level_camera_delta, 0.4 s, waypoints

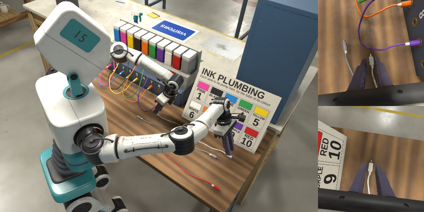R 368 1026 795, 30 93 -23, -61 0 -79, 25. L 27 1027 1059, -30 93 23, 61 0 79, 24. Base. Camera 1071, 2 69 73, 100 -3 0

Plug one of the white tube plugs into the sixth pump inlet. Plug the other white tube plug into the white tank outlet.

R500528500500500500500 L501527500 B500500500
